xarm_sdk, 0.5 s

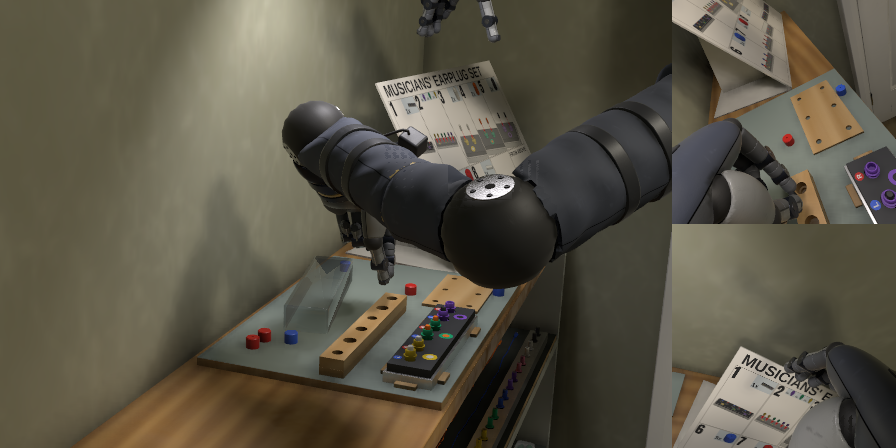R 551 46 344, 0 0 -100, 100 0 0, 96, tips 15 -12 123, 21 106 124, 4 106 125, -13 107 122, -28 104 102. L 454 306 73, -17 -13 -98, -43 90 -5, 0, tips 15 -38 124, 17 -55 126, 7 -44 68, -10 -41 60, -21 -40 55. Camera -274 1198 446, 65 -71 -27, -74 -68 3
right.set_servo_cartesian([551.0, 46.3, 344.0, -179.9, 0.0, 90.0])
right.set_gripper_position(850)
right.move_thumb(14.9, -12.0, 123.1)
right.move_index(21.1, 105.6, 124.2)
right.move_middle(3.9, 106.2, 125.3)
right.move_ring(-12.6, 106.7, 121.6)
right.move_little(-28.2, 104.3, 102.2)
left.set_servo_cartesian([453.9, 305.9, 72.8, -177.1, -11.9, -155.2])
left.set_gripper_position(0)
left.move_thumb(15.4, -37.7, 124.4)
left.move_index(16.7, -55.1, 125.6)
left.move_middle(6.7, -43.9, 67.8)
left.move_ring(-9.7, -41.4, 60.3)
left.move_little(-21.3, -40.4, 54.6)

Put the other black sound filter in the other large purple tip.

right.set_servo_cartesian([550.5, 46.5, 344.2, -180.0, 0.0, 90.0])
left.set_servo_cartesian([401.5, 281.3, 75.9, -177.2, -11.9, -142.7])
left.move_thumb(16.0, -42.9, 122.3)
left.move_index(17.2, -49.8, 123.9)
left.move_middle(6.6, -43.9, 67.7)
left.move_ring(-9.8, -41.6, 60.1)
left.move_little(-21.0, -40.0, 54.9)
